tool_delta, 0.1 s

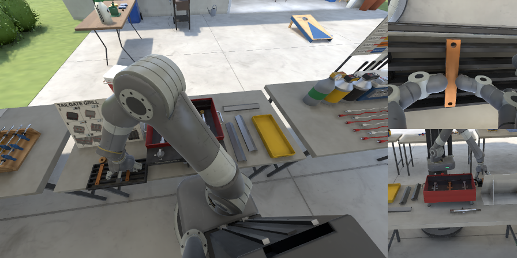R -371 734 227, -17 99 -2, -98 -17 -13, 10, tips 0 -19 158, 30 95 176, 0 14 161, -30 97 176. Base. Head -15 55. Camera 774, 0 82 57, 100 0 0

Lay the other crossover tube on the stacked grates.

R500499502500500500490t500503499i500500500m500494496r500500500 B500500500 E499500
